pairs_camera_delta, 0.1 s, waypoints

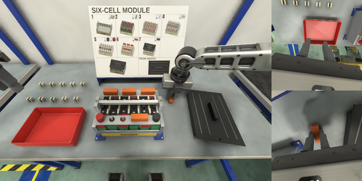R 168 29 518, 0 66 75, 99 9 -7, 17. L -342 -11 292, 0 66 75, 99 13 -11, 36. Base. Head 0 49. Camera 430, 0 -66 -75

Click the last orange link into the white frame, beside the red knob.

R: position x=+0 y=+0 z=+0 grip=-17 | L: position x=+0 y=+0 z=+0 | head pan=-0.3 tilt=-0.1
